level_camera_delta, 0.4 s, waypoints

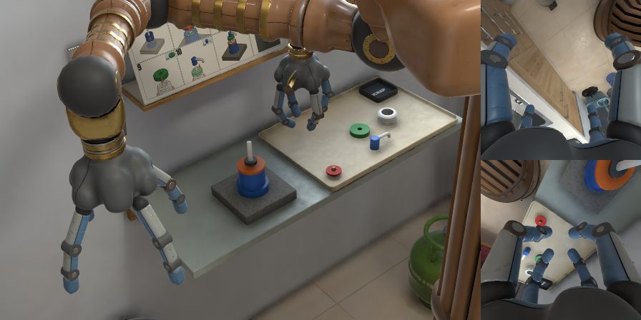R 84 927 1393, 1 100 0, -42 0 91, 51, tips 0 -36 178, 33 0 177, 0 35 178, -35 0 178. L -234 708 747, 0 100 0, 68 0 73, 195, tips 0 110 179, 110 0 179, 0 -110 179, -110 0 179. Camera 1107, -5 60 80, 100 8 0

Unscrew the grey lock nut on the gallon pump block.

R418474452500527501495t500503499i497500499m500496499r504500499 L500500500
